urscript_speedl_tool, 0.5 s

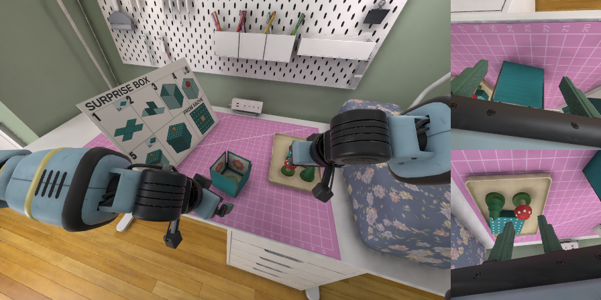R 206 343 290, 3 86 50, -100 0 6, 36. L -38 404 224, 30 84 45, -84 0 55, 110. Base. Camera 468, 0 71 70, 100 0 0

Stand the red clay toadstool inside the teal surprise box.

speedl(in_tool([-0.029, -0.016, 0.143, -0.07, 0.01, -0.13]), a=5) # right
rq_move(122) # right
speedl(in_tool([0.000, 0.000, 0.000, 0.00, 0.00, 0.00]), a=5) # left
rq_move(0) # left
set_base([0.000, 0.000, 0.000])
